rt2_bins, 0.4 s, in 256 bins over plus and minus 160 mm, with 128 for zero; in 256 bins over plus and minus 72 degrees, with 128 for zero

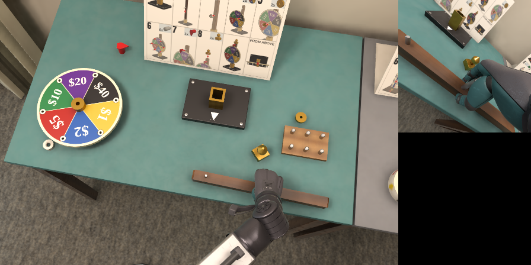R 617 -303 29, 0 0 -100, 100 7 0, 25, tips 16 26 122, 21 66 123, 4 66 122, -12 66 120, -28 63 108. Base. Camera 380 -190 1131, 31 8 -95, 24 -97 0

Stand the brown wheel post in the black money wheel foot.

0 134 132 176 133 123 123 227 128 128 128 128 128 128 128 128 128 128 128 128 128 128 128 128 128 128
